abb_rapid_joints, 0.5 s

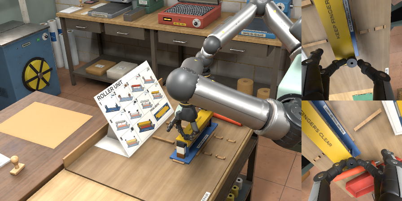R joints 131 21 -132 109 -54 28 -156, 507 -126 986, 0 0 -100, 86 -51 0, 25, tips 0 -23 145, 23 79 145, 0 21 147, -23 79 145. L joints 120 30 -113 116 -73 20 156, 468 126 986, 0 0 -100, -96 30 0, 25, tips 0 23 144, 23 -78 145, 0 -20 146, -23 -85 143. Torso joints 699. Base. Camera -53 1201 1825, 47 -73 -49, -86 -51 -5
T_ROB_R: MoveAbsJ [131.2,20.6,-131.7,109.3,-54.3,27.9,-155.6], vmax, fine, tool0;
T_ROB_R: g_MoveTo 25.5;
T_ROB_R: Set_thumb [0.0,-22.6,144.9];
T_ROB_R: Set_index [23.0,79.3,144.8];
T_ROB_R: Set_middle [0.0,20.5,146.7];
T_ROB_R: Set_ring [-23.0,79.3,144.8];
T_ROB_L: MoveAbsJ [120.0,29.8,-112.6,115.5,-72.5,20.2,156.5], vmax, fine, tool0;
T_ROB_L: g_MoveTo 25.0;
T_ROB_L: Set_thumb [0.0,22.5,144.5];
T_ROB_L: Set_index [23.0,-77.7,145.4];
T_ROB_L: Set_middle [0.0,-20.2,146.3];
T_ROB_L: Set_ring [-23.0,-84.8,142.6];
Set_torso [699.2];
Set_base [0.0,0.0,0.0];

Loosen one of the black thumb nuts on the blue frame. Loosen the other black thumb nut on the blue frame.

T_ROB_R: MoveAbsJ [126.4,23.6,-124.8,108.3,-62.1,25.5,-106.3], vmax, fine, tool0;
T_ROB_R: g_MoveTo 38.2;
T_ROB_R: Set_thumb [0.0,-29.1,144.4];
T_ROB_R: Set_index [23.0,96.6,134.3];
T_ROB_R: Set_middle [0.0,27.2,146.3];
T_ROB_R: Set_ring [-23.0,96.7,134.3];
T_ROB_L: MoveAbsJ [123.4,28.5,-117.1,115.9,-68.3,21.8,105.9], vmax, fine, tool0;
T_ROB_L: g_MoveTo 36.0;
T_ROB_L: Set_thumb [0.0,27.8,144.3];
T_ROB_L: Set_index [23.0,-87.1,140.6];
T_ROB_L: Set_middle [0.0,-25.5,146.1];
T_ROB_L: Set_ring [-23.0,-91.2,138.3];
Set_base [0.1,0.0,0.0];
